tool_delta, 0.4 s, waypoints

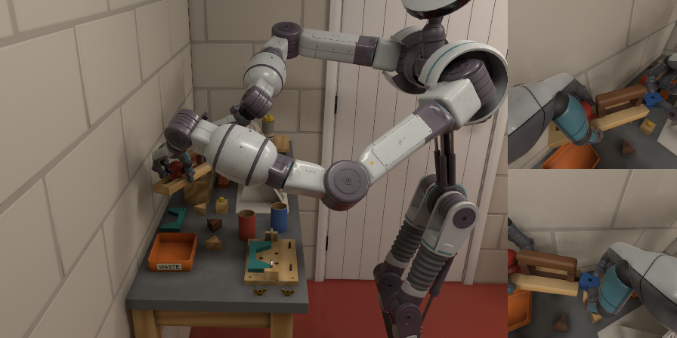R -147 594 1495, -24 94 -25, -77 -2 64, 13, tips 24 35 133, 26 80 135, 9 56 79. L -232 589 1351, 21 91 35, 88 -3 -47, 52, tips 21 -19 153, 29 -91 155, 6 -91 155. Base. Camera 815, 0 39 92, 100 0 0

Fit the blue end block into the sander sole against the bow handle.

R505503501507501481487t501508497i501491496m500500500 L501500499500500500485t505467493i501521495m500513496 B500500500
